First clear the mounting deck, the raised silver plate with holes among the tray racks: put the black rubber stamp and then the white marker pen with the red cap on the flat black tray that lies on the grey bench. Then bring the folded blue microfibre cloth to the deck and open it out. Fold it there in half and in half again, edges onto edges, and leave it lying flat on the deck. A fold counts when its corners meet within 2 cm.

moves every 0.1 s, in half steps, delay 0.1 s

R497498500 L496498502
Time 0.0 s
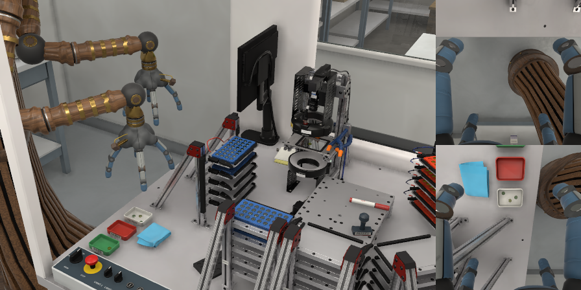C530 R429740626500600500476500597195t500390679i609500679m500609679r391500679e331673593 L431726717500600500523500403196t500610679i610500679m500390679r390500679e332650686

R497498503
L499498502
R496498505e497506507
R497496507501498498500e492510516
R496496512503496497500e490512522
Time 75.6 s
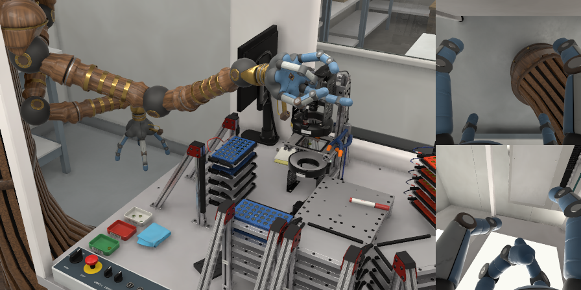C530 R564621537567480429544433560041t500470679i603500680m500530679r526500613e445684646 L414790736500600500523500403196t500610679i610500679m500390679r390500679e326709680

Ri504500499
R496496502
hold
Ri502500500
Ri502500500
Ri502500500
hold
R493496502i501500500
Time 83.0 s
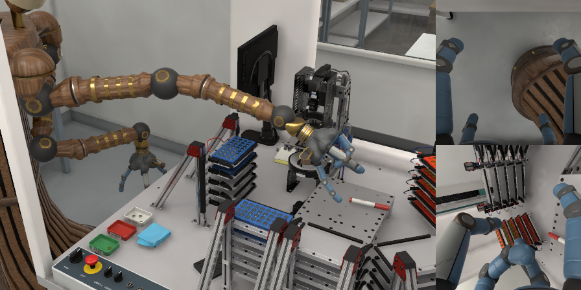C530 R606715583580542458515554583041t500470679i610500679m500530679r526500613e452669651 L414833736500600500523500403196t500610679i610500679m500390679r390500679e326750680

R493538502e502554491 L497540500e504542501
R493536502e501554493 L499538502e504542501
R493528502e501552493 L499532502e506540499
R494518501e500544490 L499522502e506532499
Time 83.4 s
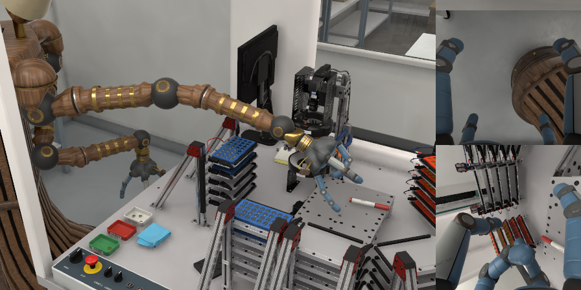C530 R605723583580542458515554583041t500470679i610500679m500530679r526500613e452678651 L413841736500600500523500403196t500610679i610500679m500390679r390500679e326759680

R494508501e500530490 L497512500e506516499
Le504504501
L499500502
hold
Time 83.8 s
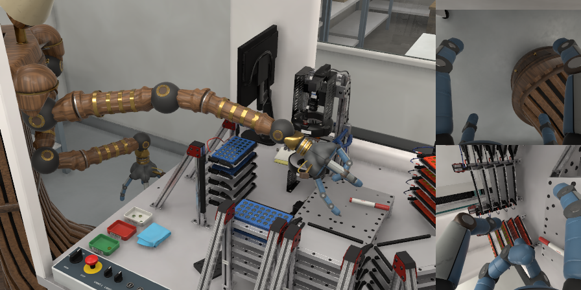C530 R605726582580542458515554583041t500470679i610500679m500530679r526500613e452682651 L413844736500600500523500403196t500610679i610500679m500390679r390500679e326763680

hold
hold
R497496507505500497500
R500494516512500492500
R504494521519500490500
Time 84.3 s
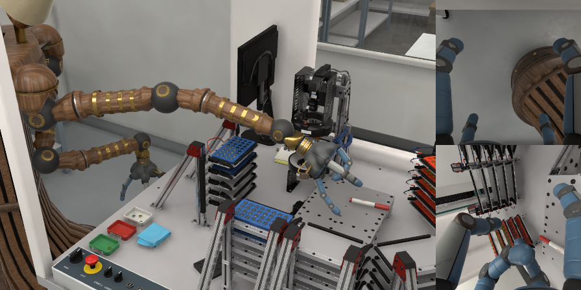C530 R606726584581542459516552584041t500470679i610500679m500530679r526500613e452682651 L414844736500600500523500403196t500610679i610500679m500390679r390500679e326763680

R505496522523500488500
R507496523524500486500e500508484
R507498523524500486500e499510486
R507496523524498486500e500512487
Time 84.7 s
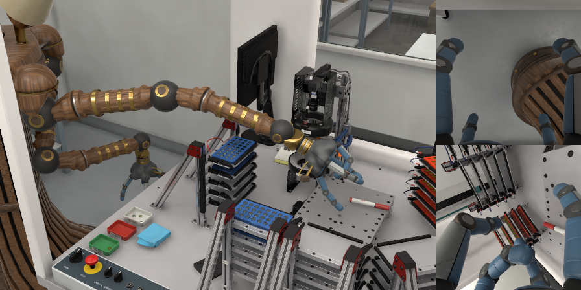C530 R609726589585541466521535592041t500470679i610500679m500530679r526500613e451680649 L413844736500600500523500403196t500610679i610500679m500390679r390500679e326763680

R507496523524498486500e498510483
R505498525524500486500e499506479
R505496525524500486500e499506479
R504496524523500485500e501508483
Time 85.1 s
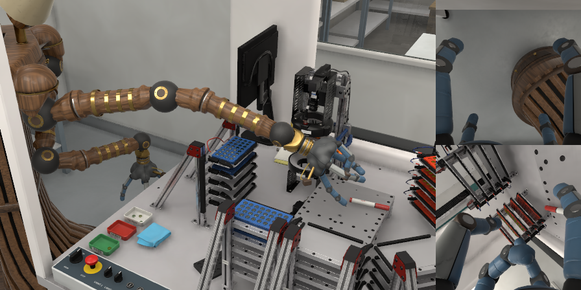C530 R612726594589538473523514596041t500470679i610500679m500530679r526500613e451679647 L414844736500600500523500403196t500610679i610500679m500390679r390500679e326763680

R504498521521500486500e500514487
R504498524523498488500e504522495
R504498527524498486500e505526504
R506500528521500486500e504534508
